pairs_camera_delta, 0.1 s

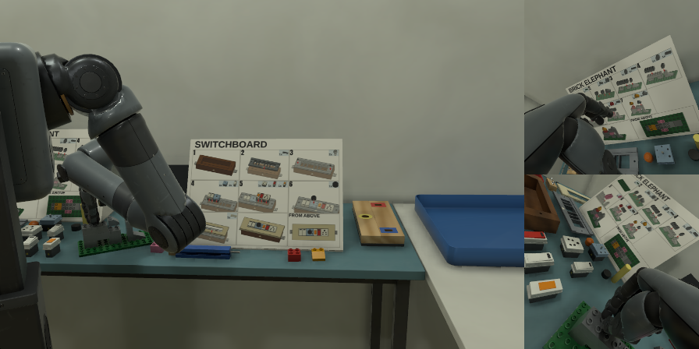R -452 117 1272, 2 96 28, -50 -24 84, 0, tips 17 41 124, 24 52 124, 6 47 123, -13 40 64. L -649 -96 1301, 3 96 27, 38 24 -89, 96, tips 17 13 122, 29 -106 123, 6 -107 125, -18 -107 121. Base. Camera 1286, -3 -96 -27

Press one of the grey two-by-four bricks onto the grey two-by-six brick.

R: position x=+3 y=+19 z=+1 rotation rx=-1.3 ry=+0.2 rz=-0.7 thumb thumb_x=+1 thumb_y=+8 thumb_z=-3 index index_x=+0 index_y=-2 index_z=-1 middle middle_x=+0 middle_y=-1 middle_z=+0 ring ring_x=+0 ring_y=+0 ring_z=+0 | L: position x=+1 y=+0 z=+1 rotation rx=-0.1 ry=+0.0 rz=+0.0 | base forward=+0 left=+0 turn_left=+0.0
